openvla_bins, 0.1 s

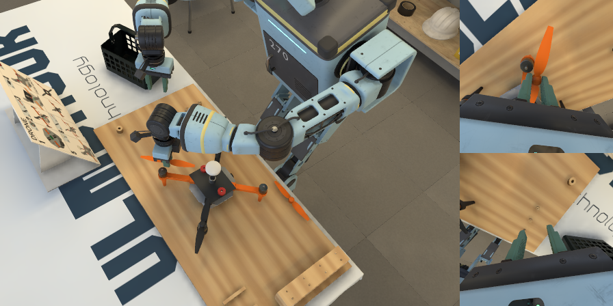R -244 -224 1304, -7 55 83, -98 -17 4, 42. L -199 23 1236, -6 54 84, 16 -82 55, 18. Base. Camera 1946, 7 -55 -83

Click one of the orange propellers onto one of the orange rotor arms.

128 128 128 128 128 128 98 127 129 127 128 128 128 1 128 128 128
